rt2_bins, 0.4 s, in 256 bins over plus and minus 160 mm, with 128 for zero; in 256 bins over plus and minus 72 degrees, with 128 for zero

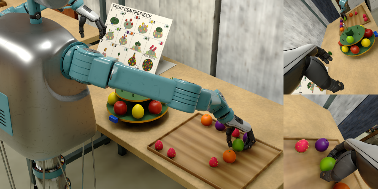R 508 -522 891, 0 0 -100, 60 -80 0, 40, tips 15 17 125, 21 73 126, 4 72 125. L 459 237 1142, 0 0 -100, -53 85 -1, 70, tips 15 -4 125, 21 -89 125, 4 -90 126. Base. Camera -697 -1176 1897, 62 60 -51, 69 -73 -2

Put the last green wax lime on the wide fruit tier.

0 128 128 128 128 128 128 195 129 142 124 127 119 126 128 123 126 128 128 128 128 128 128 68 128 128 128 128 128 128 128 128 128 128 128 128
